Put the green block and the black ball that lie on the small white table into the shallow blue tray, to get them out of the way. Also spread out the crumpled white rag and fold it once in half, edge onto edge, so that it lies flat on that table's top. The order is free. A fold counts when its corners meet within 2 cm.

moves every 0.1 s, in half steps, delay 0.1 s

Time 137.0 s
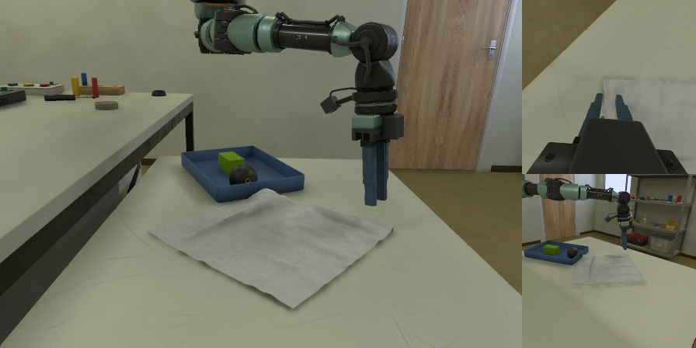C518 R554563402512599490431501427025e491496460

hold
hold
R500500498500500500500
hold
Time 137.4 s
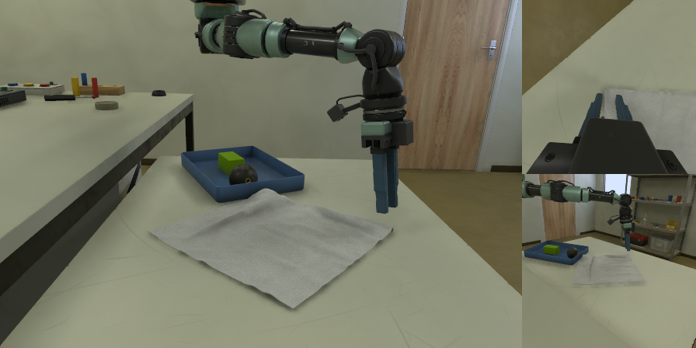C518 R555564401513599488433500426025e493497460

hold
R475500495496500497500
R446502489491502491500
R421506482488502487500
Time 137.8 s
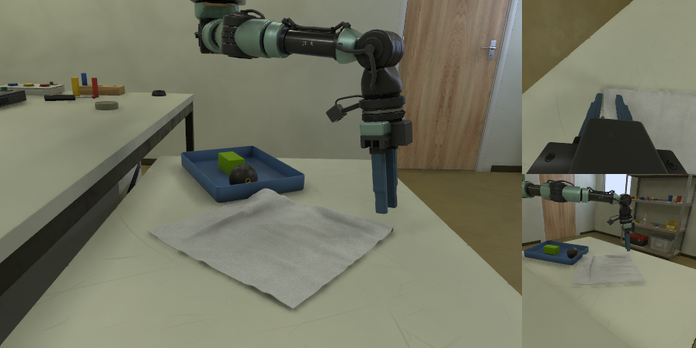C518 R552564400514598486432499426025e482497458

R417512482488502485500e378500494
R440528490493502489500
R467542496498500496500
R490538499
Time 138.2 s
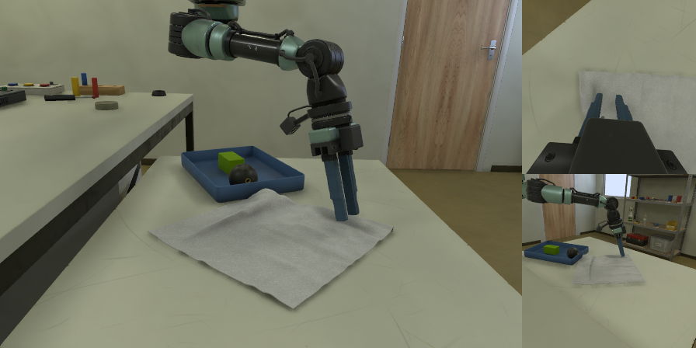C518 R538567397522595479431500427025e465498457

R498524498500500500500
R499514492498504500500
R501506480498508498500
R504504465496514497500
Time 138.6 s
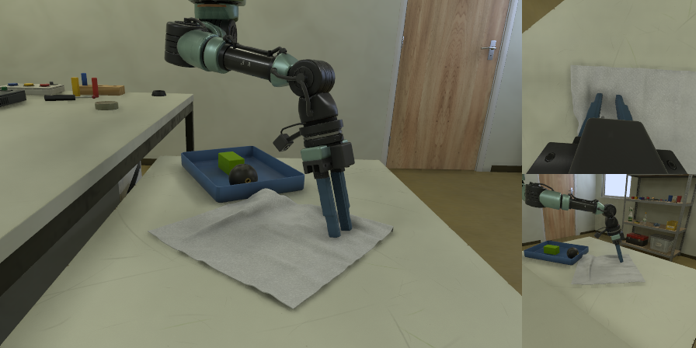C518 R536573396522595478430499428025e465502458

R504504455496520497500
R506504451494522497497
R505504449493524495490
R505504449493524495500
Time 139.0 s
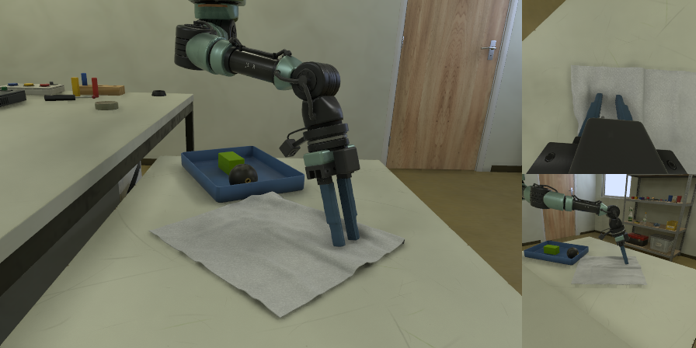C518 R537573386522593471421499439015e472503457

R504504451494522497509
R504504455494520497500
R503504463496516497500
R503504479498508498500
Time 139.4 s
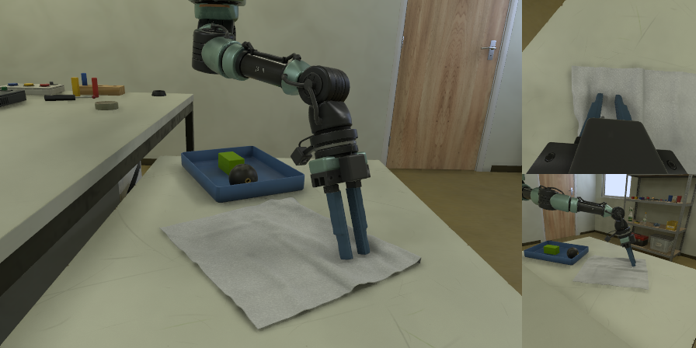C518 R538573376520591464412500453024e481505458

hold
R500504498
hold
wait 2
R500482502500502500500e492482499
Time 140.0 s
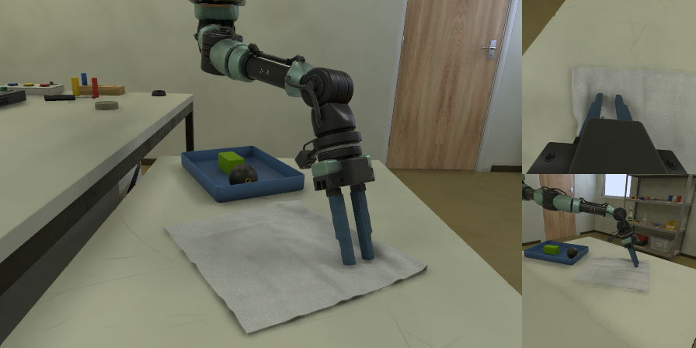C518 R538573374519591462411500454024e482505458

R501458508e483470494
R497438525502502502500e465460494
R492434547509500505500e457454495
R485454571515500508500e454460500
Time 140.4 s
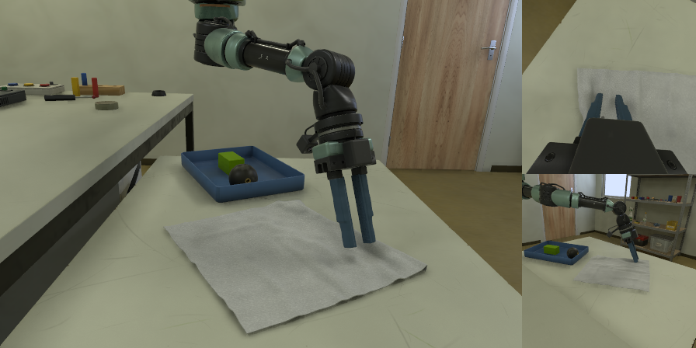C518 R538563378518591463410500456024e475496457

R481480589519500510500e456472500
R478494598524500511500e458478503
R479496600524500511500e464476505
R479498602524500511500
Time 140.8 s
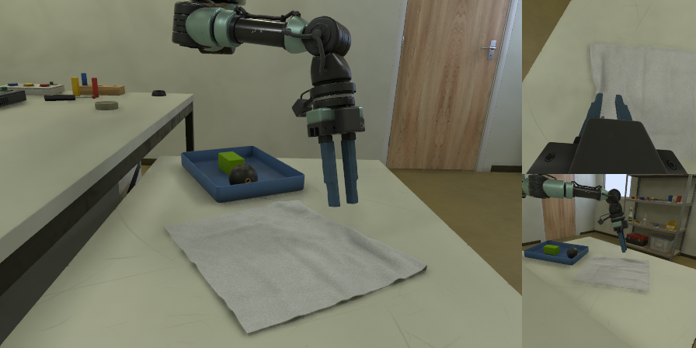C518 R534558398511597477410500456024e465491458

R479496602524500511500
R479496600521500509500
R480496593521500509500e476488505
R483496573517500508500e486486504
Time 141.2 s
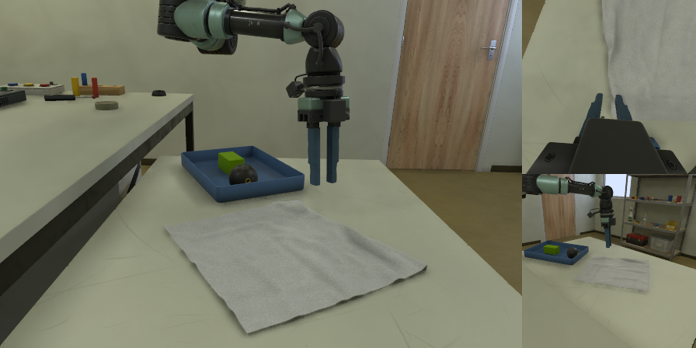C518 R529557420504600492410500455024e459488459

R488498550513500506500
R496500529
R499500510504500501500
hold
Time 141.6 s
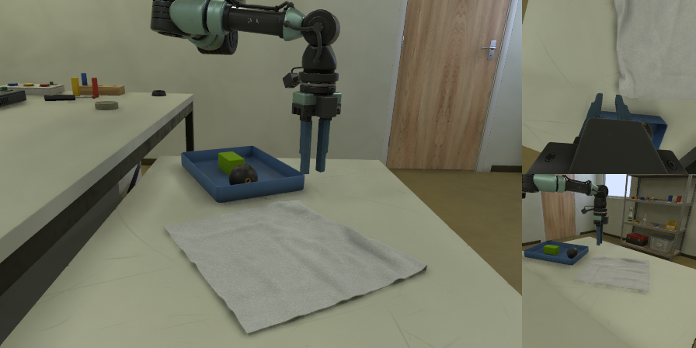C518 R527557429500600499410500456024e458487459

hold
R496502499500510500500
R491502495500520500500
R485504494500528498500
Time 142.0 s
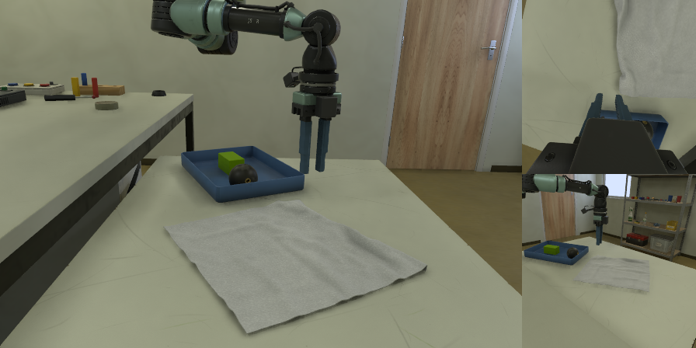C518 R526557429500600500408500460024e458487459

R481506494500534498500
R481504494500536500500
R481504492500536500500e486494504
R481506492500536498500e484494504
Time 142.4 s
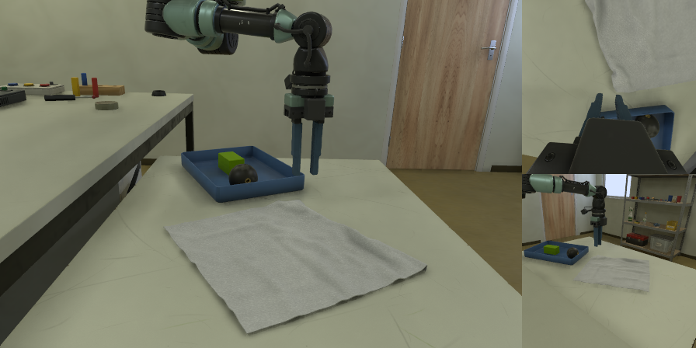C518 R523558427501600500401501485024e454487460

R483506494500536498500
R483504494500536500500
R481504492500536500500
R481504492500536498500
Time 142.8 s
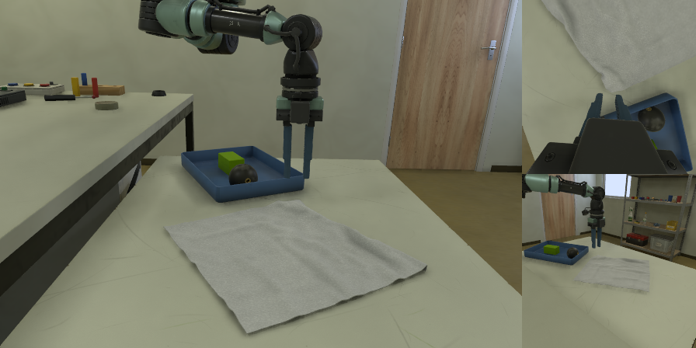C518 R519559426501600499401501513024e451488461

R481504494500536498500
R481504494500536500500e485494506
R481506492500536500500e487492506
R481506492500536498500
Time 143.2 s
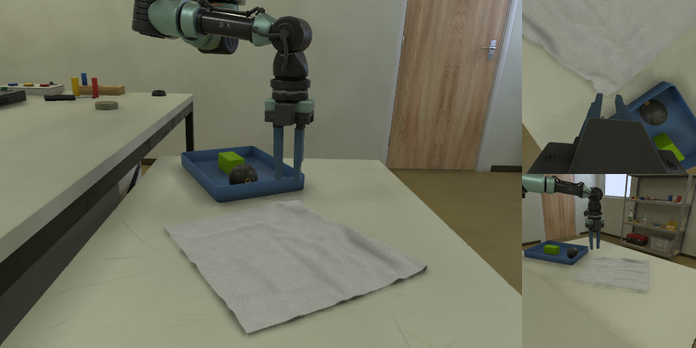C518 R514560424502600498408502540024e447487462

R481504494500534498500
R481504492500534500500
R481506492500536500500
R483506492500536500500
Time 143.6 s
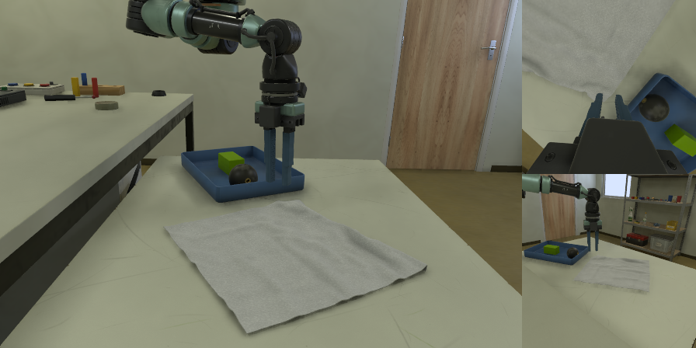C518 R510561423502600498423503563024e444488463

R483508494498536498500e487498506
R485510494498536498500e489496506
R487512496500534500500e494498503
R487526496500524500500
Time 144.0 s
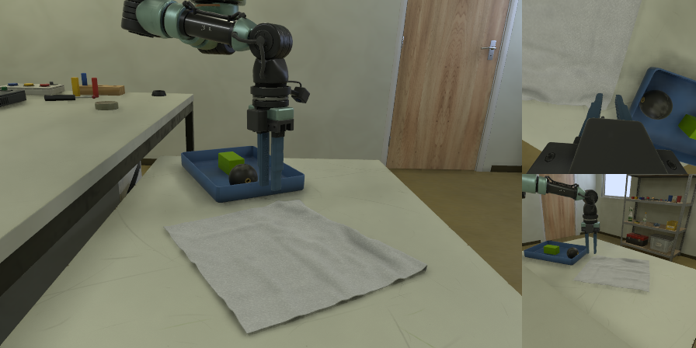C518 R506563421502600496443504582024e442487464

R489538495500512500500
R494540499500506500500
R498534500
R500526500
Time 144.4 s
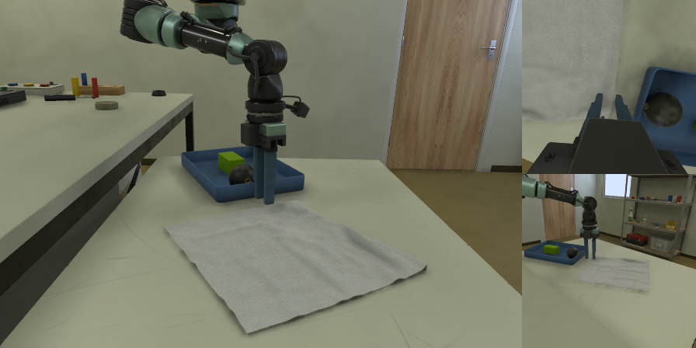C518 R505571421502600496451504587024e442492463

R500518500
R500510500
hold
hold
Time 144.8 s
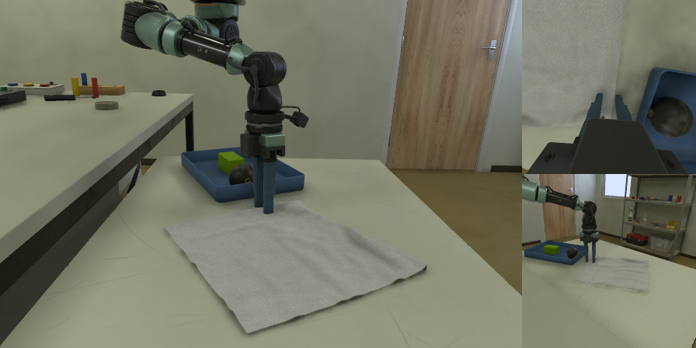C518 R505574421502600496451504587024e442493463

R500504500500500500493
hold
hold
hold
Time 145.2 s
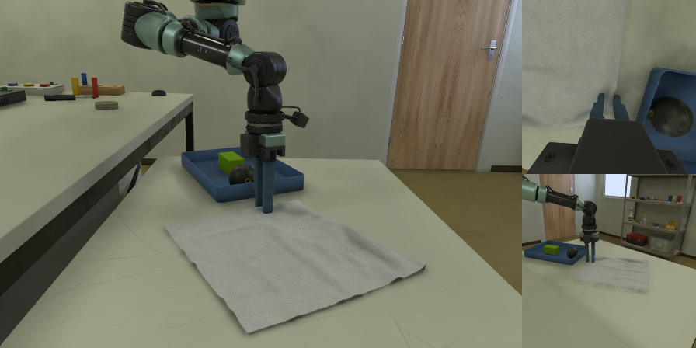C518 R505574421502600496451504587017e442493463

R500504502500500500494
hold
hold
hold
R500504502502498500495
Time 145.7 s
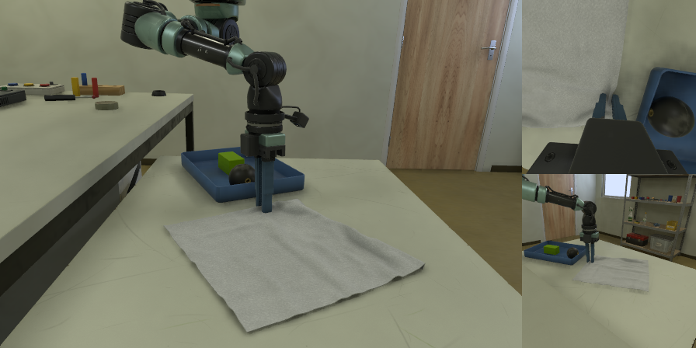C518 R505574421502600496451505587011e442493463

R500504502502498500495
hold
hold
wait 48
R496482499502500502500
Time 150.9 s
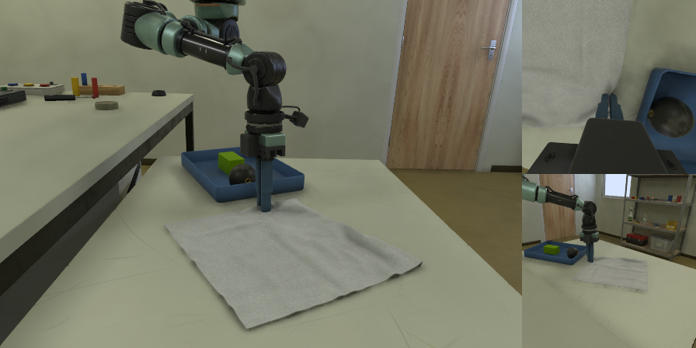C518 R505574421502600496451504587004e442493463

R492458497504500501500e500472502
R487440494506500503500
R485432490
R478432485502500502500
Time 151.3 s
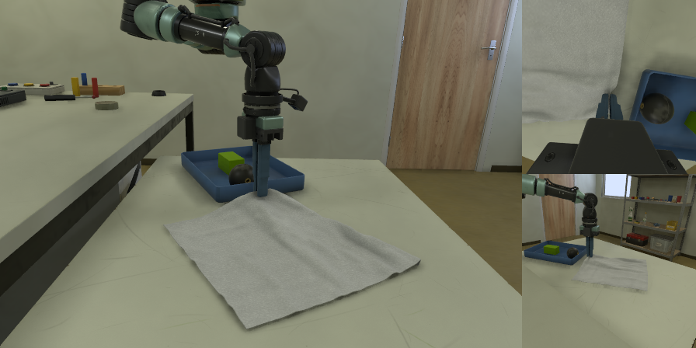C518 R502562419500600500451501587003e442487464

R471438482
R474450483
R480462486
R489478491
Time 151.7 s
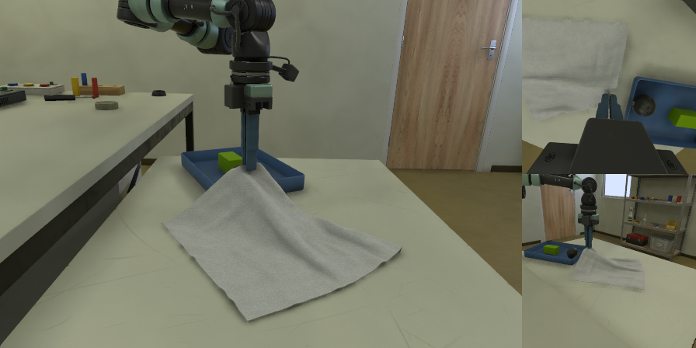C518 R497551416500600500451500587003e440483465

Re504490499
hold
hold
hold
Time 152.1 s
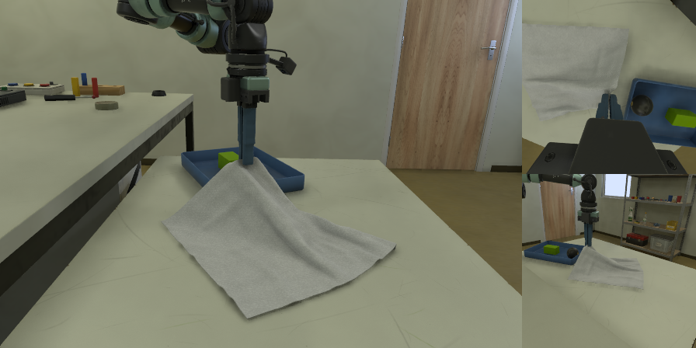C518 R496549415500600500451500587003e440481466

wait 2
R506494517503502494500
R515486534507502489500
R518482544508500487500
R520484546508500485500
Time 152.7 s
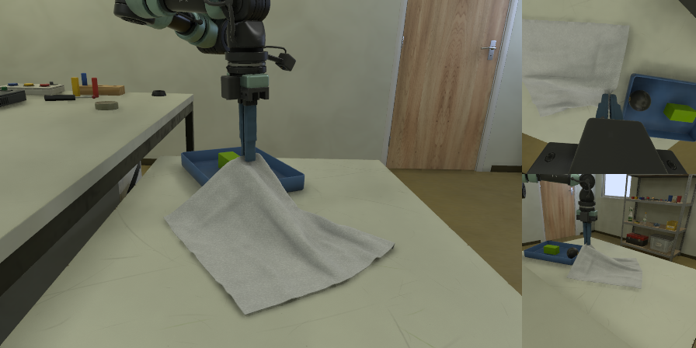C518 R498547420505600503452500587003e437481467

R519486540508500485500
R515486534509500489500
R509492521505500493500
hold
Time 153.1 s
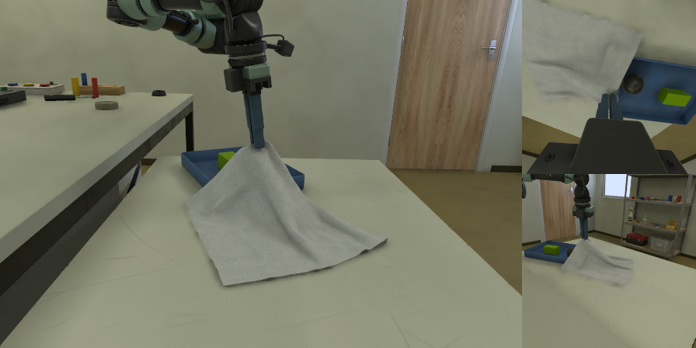C518 R502544429515599509452500588003e433483469

hold
hold
hold
hold
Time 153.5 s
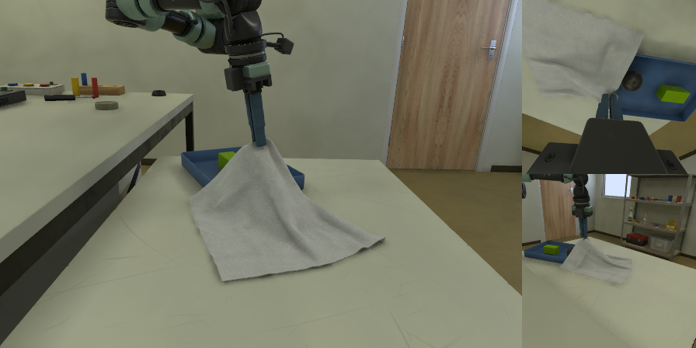C518 R502544429515598509452500588003e433483469

hold
hold
hold
hold
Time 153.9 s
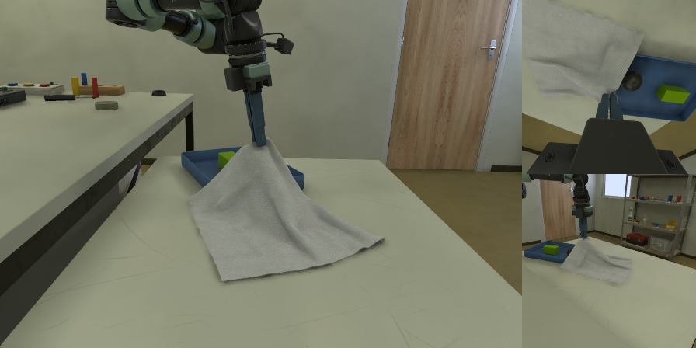C518 R502544429515598509452500587003e433483469

hold
hold
R501500496495500493500e485498510
R503500494490502485500
R503502492485504478500
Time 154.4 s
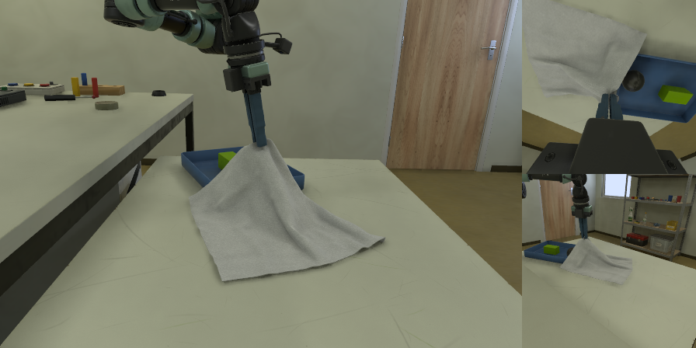C518 R502544428521598505452506588003e430483471

R506502487480504472500
R506500487480504472500
R506498487480504470500
R504498487480504470500
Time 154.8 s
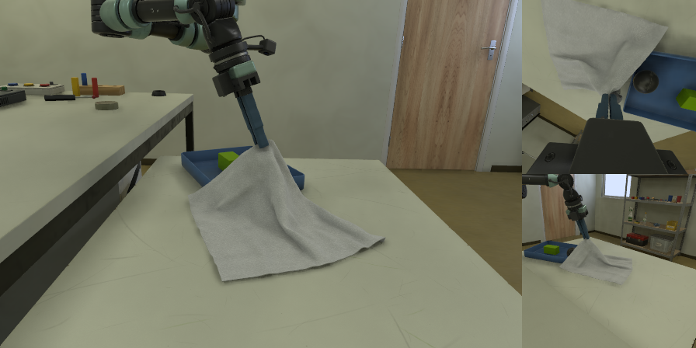C518 R504545426538592492458525587003e421488477

R504498487480504470500
R504498487480506470500e467546541
R504498487480506470500e467546545
R504498487480504472500e475554542
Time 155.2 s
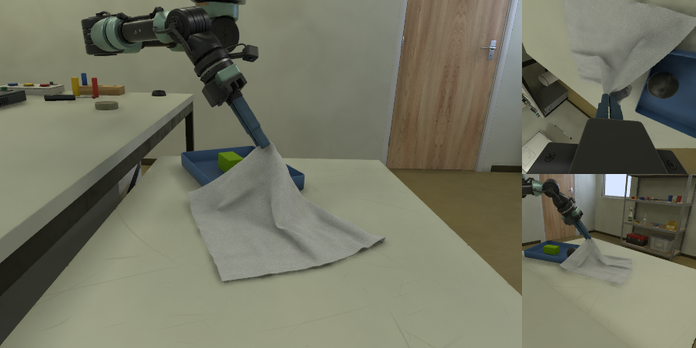C518 R505544422559577475471550582003e411501489

R505496489483504474500e479558541
R503496492485504478500
R501498494488502483500
hold
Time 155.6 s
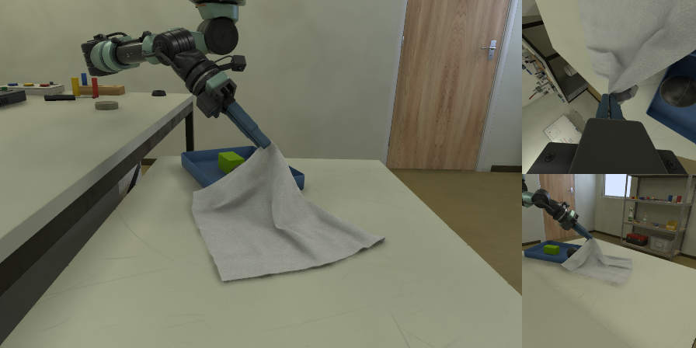C518 R505543420570562465482563576003e408512496

hold
hold
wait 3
R503510506503500508500
R506520515508498517500
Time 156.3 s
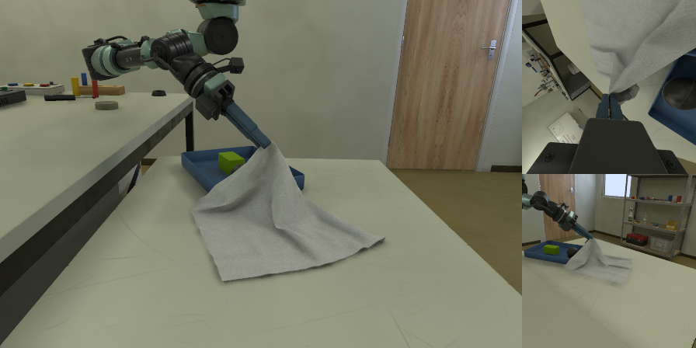C518 R505544420570562465482563576003e408511495

R509528523513498525500
R510534527516498528500
R510536529516498530500
R510536529516498532500e534452451
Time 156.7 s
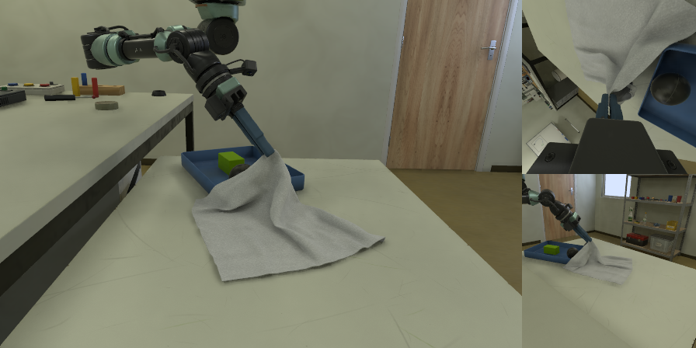C518 R507550426557577473470550581003e412502487

R510536527516498532500e538452451
R509536525516498530500e548460449
R509540523518498530500
R511544521516500528500
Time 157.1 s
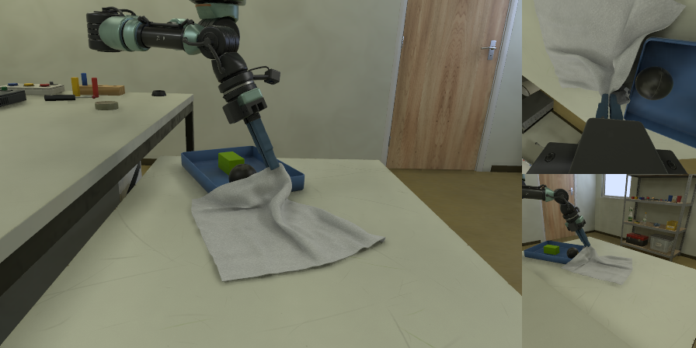C518 R510558432537592484459531586003e422494476

R511548521515502526500
R510548517515504526500
R510540513513502523500
R507530509508502515521
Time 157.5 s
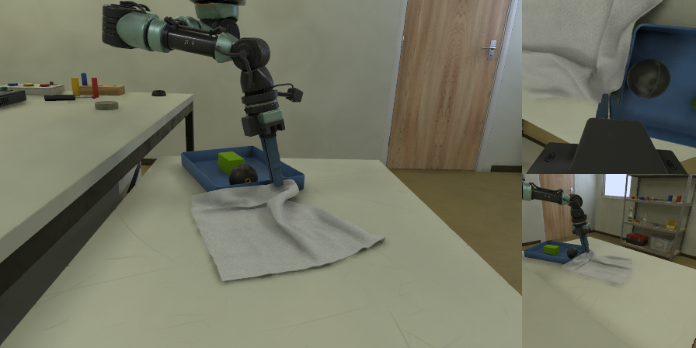C518 R512569436518598496456512589003e434494467

R503516506505502507500
hold
hold
hold
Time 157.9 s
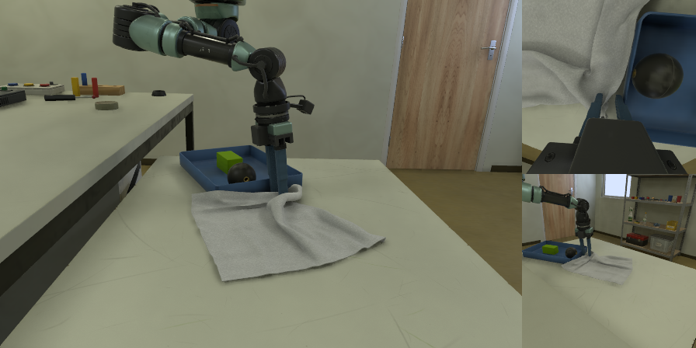C518 R512572437512599499456506590024e436494466

hold
hold
R500476498e502480500
R499450494500498500500
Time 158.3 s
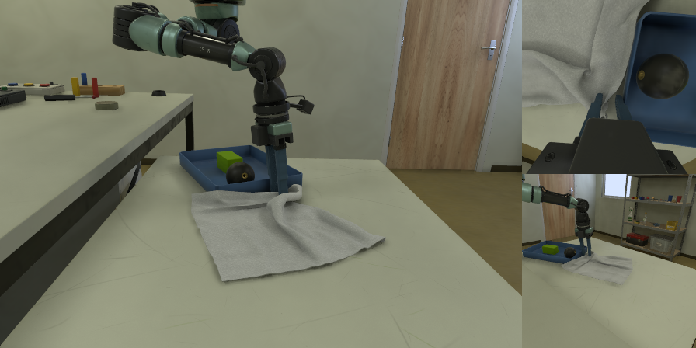C518 R513571437513599499456507590024e436492466

R500436488498494500500
R499436480498490502500
R497456480498480502500
R498480484497470504500
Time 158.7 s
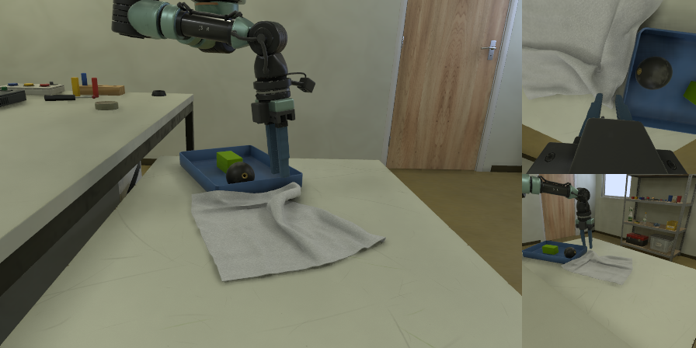C518 R512558433512599498450507587024e437487466

R500490486495466505500
R500494484495466505500e512492496
R498496484497466504500
R498494482497466504500
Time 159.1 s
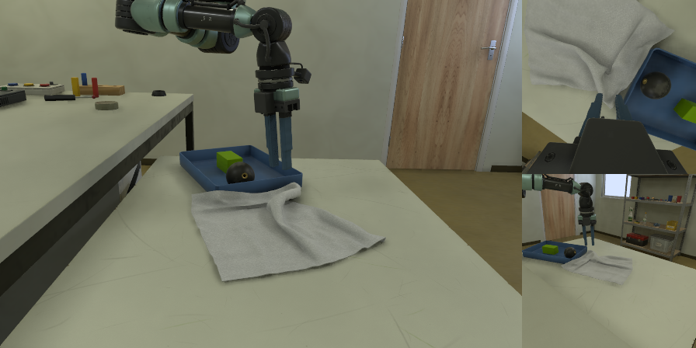C518 R512556430509600498430508571024e440486465

R499494480495466505500
R497498478495466505500
R497498478495466505500
R499496480495466505500
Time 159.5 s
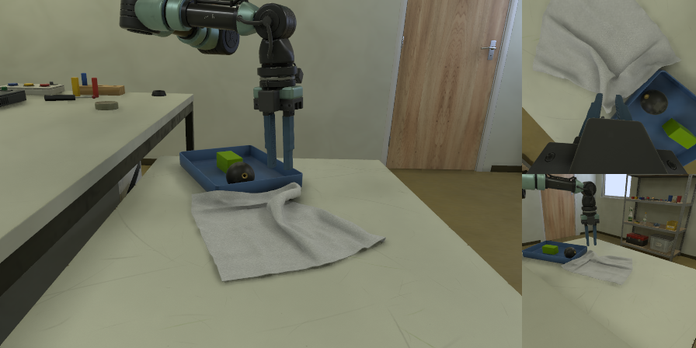C518 R511555425506600496413507550024e442487464

R499496480495466505500e510494497
R499496478497466504500e510496497
R499496478497466504500e510496497
R499498480495466505500
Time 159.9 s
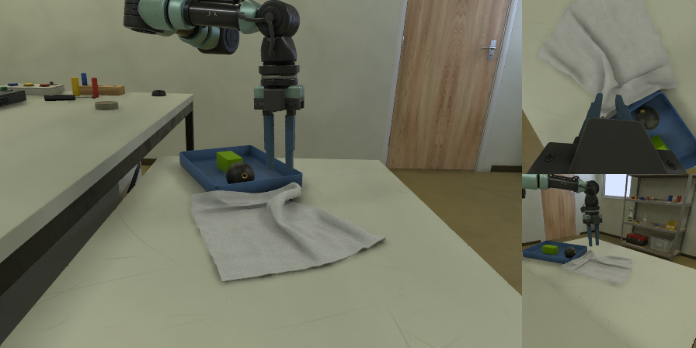C518 R511554421504600494403506525024e444486463

R497496478495466505500
R497496480497466504500
R499496480495466505500
R499498480494468503500
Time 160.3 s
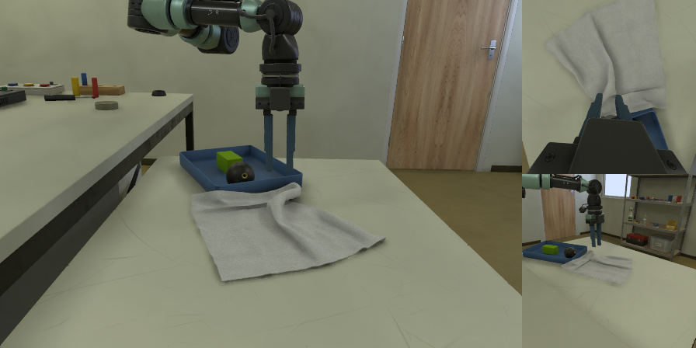C518 R511553416502600492400502498024e446486462

R500498484496476502500
R501498490498482502500
R499498494
R500500498
